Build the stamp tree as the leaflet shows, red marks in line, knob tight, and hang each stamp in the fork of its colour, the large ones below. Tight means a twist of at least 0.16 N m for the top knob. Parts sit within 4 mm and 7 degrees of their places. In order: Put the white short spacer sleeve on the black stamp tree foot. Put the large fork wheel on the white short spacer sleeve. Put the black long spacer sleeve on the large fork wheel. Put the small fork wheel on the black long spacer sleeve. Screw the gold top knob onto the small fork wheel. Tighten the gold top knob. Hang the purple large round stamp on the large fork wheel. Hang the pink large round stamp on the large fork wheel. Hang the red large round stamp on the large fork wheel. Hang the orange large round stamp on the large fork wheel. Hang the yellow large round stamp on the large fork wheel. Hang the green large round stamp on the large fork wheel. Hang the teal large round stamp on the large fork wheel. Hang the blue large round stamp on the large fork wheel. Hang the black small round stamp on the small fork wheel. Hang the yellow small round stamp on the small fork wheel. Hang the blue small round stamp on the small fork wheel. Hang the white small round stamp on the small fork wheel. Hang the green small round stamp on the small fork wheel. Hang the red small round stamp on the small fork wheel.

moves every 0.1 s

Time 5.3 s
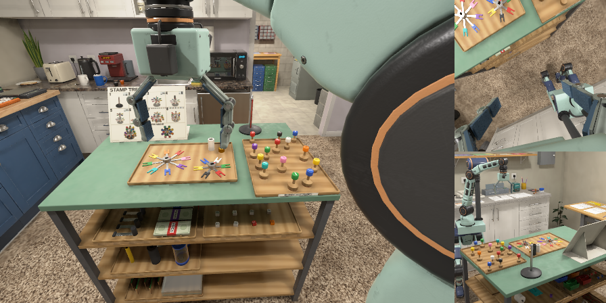C530 R479542334500600500598500481138e525506267 E511531

hold
B503501502
B512503507
B525506514
B537509520
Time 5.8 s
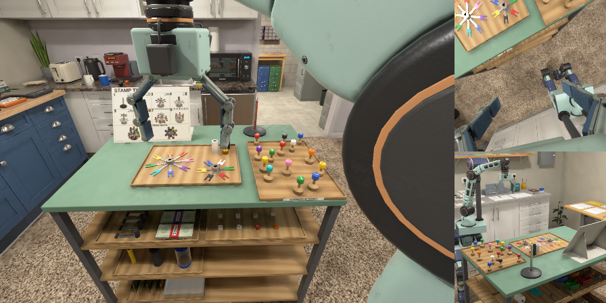C530 R479542334500600501598500481138e526506265 E511531

B547512525
B555514530
B559516533
B562517534
B561516533
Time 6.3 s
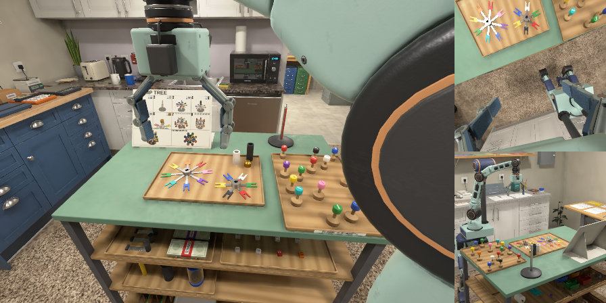C530 R479542334500600500598500481138e526506263 E511531

B557515532
B552514530
B544512525
B535509520
B523506513
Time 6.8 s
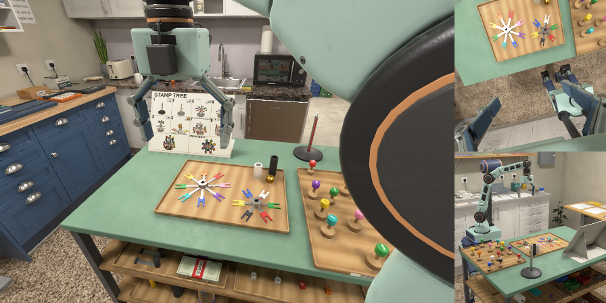C531 R479542334500600500598500481138e526506265 E511531

B511503506
hold
hold
hold
hold
hold
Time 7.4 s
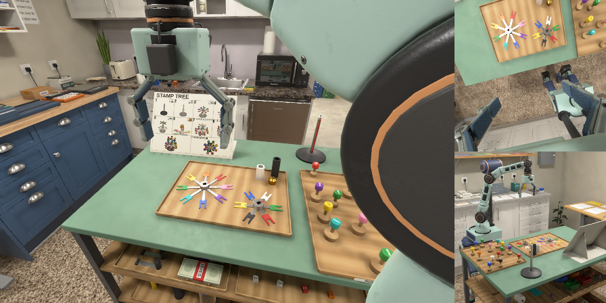C530 R479542334500600500598500481138e525506267 E511531

hold
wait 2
R500501500e501494498
Re502490497
Re502489496
Re502488496
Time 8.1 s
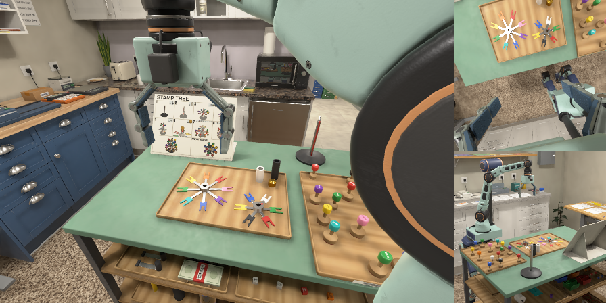C530 R479545334500600500598500481138e526505266 E511531

Re503486496
Re503484495
Re503483495
Re503481495
Re503480495
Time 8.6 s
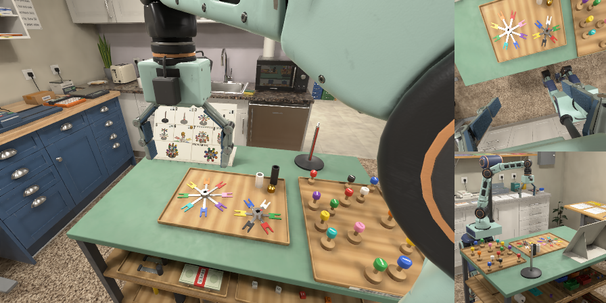C530 R479553334500600500598500481138e528505264 E511531

Re503479496
Re502479496
Re502479496
Re502479497
Re502479498
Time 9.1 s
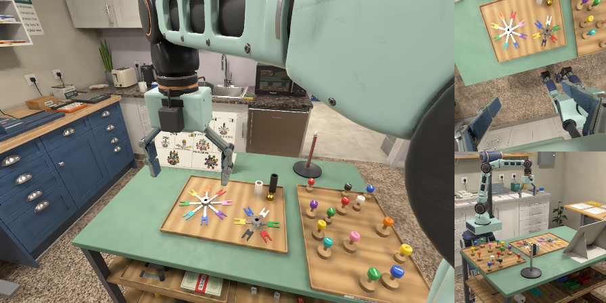C530 R479564334500600500598500481138e529504262 E511531

Re501479498
Re501479498
Re501479499
Re500479500
Re500479500
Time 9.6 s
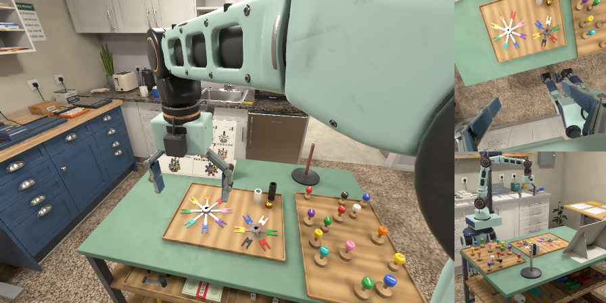C530 R479575334500600500598500481138e529504261 E511531

Re500479500
Re500479501
Re499479501
Re499481501
Re499485501
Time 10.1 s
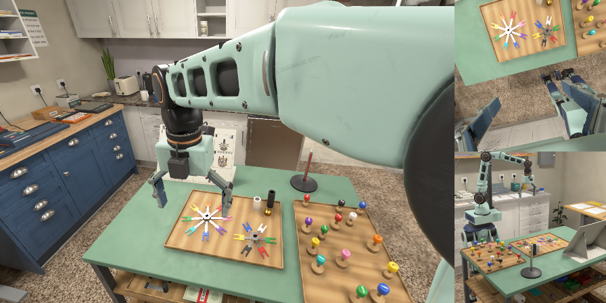C530 R479587334500600500598500482138e528504262 E511531

R500499500e499489501
Re500491501
R500499500e500492501
hold
R500499500
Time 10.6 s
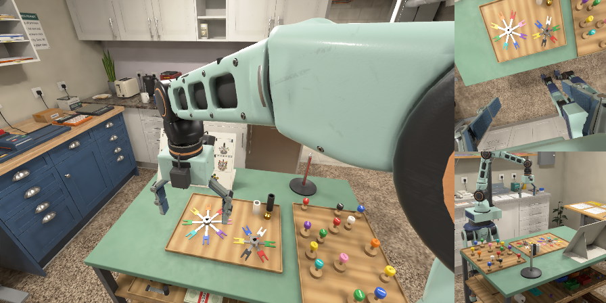C530 R479591334500600500598500481138e528505263 E511531

hold
hold
hold
R506505507503499500460
R513512516506498500460
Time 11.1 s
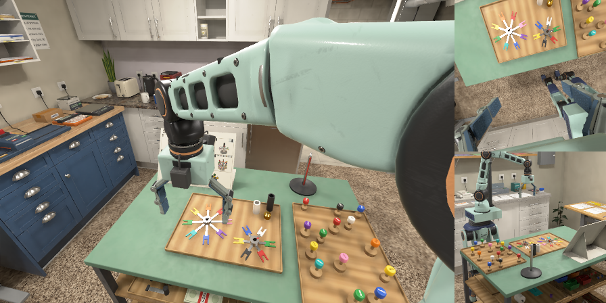C530 R479591334500600501598500482138e528504262 E511531

R520518524508498499460
R523523528510498499460
R525525529512497499469
R526524529512497499500
R526523529512497499500
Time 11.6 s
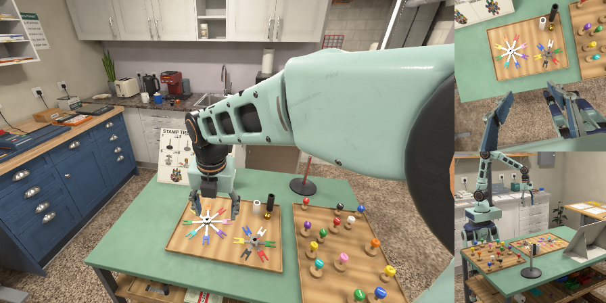C530 R492604349501598520599502487085e530504263 E511531

R525522530512497499500
R525522530512497499500
R524520530512497500500
R519516524510497500500
R513510516507499499500
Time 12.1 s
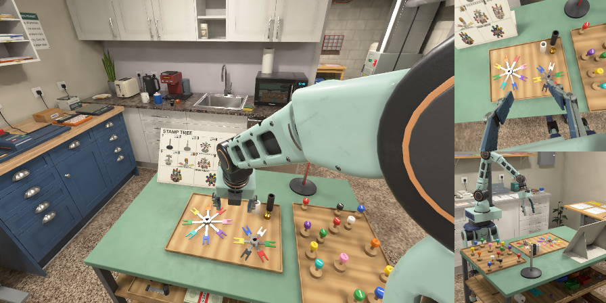C530 R505615364500592539600503493085e530505267 E511531

R506504509
R502501503
hold
hold
R505506506503499500465
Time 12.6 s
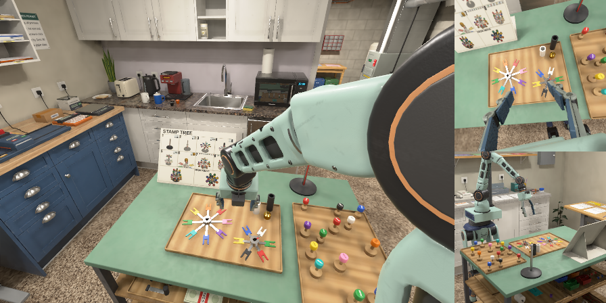C530 R507616367501591542600502493085e530505268 E511531

R510513512505498500500
R517519519507498500500
R521522523509498499500
R523523525509497499500
R523524526509497500500
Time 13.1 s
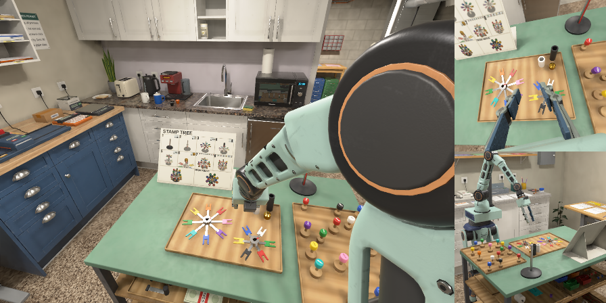C530 R516627377500584554600502498050e528508277 E511531

R525524526510498500500
R526525525510497499500
R525523525510497499500
R524521525510498499500
R518516520508498499500
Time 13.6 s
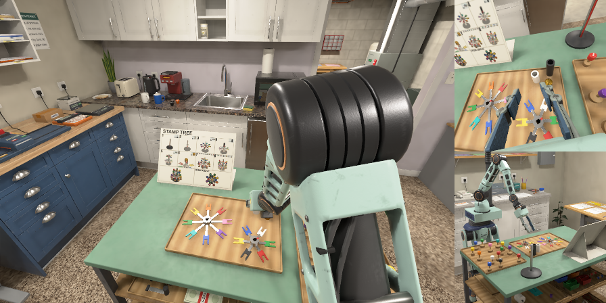C530 R529640390497574567600501503050e519517293 E511531

R511512513506499499500
R506505506
hold
hold
hold
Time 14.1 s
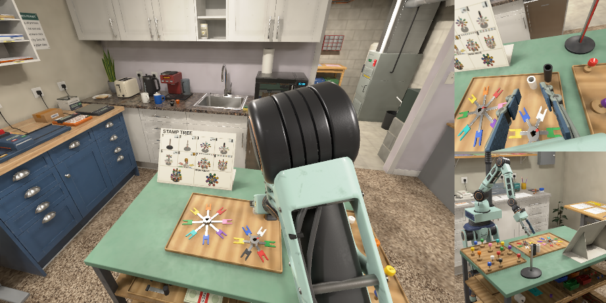C530 R532643394497570571600500504050e517521299 E511531

R500505504500500500494
R500511508
R500516513
R500519515
R499519517
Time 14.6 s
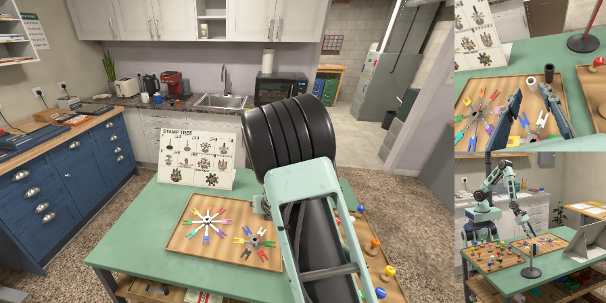C530 R532649399497571571600500504044e515526305 E511531

R498519518
R499519518
R500519517
R501519516
R501519516
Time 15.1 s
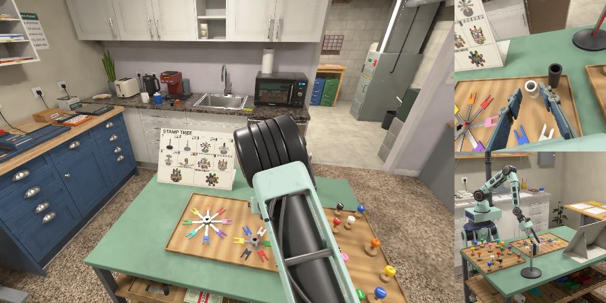C530 R532659408497571571600500504044e514537315 E511531

R501515513
R500511508
R500505503e493507504
hold
hold
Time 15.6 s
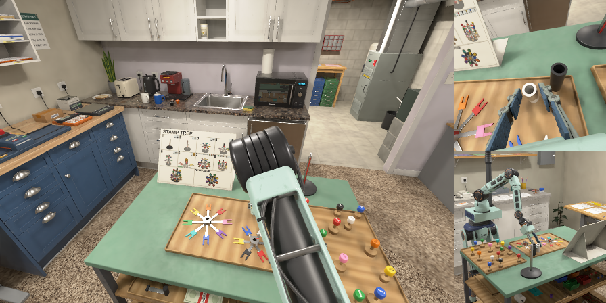C530 R532665412497570571600500504044e513543320 E511531

hold
R501500501500500500492
R502500501500500500480
hold
hold
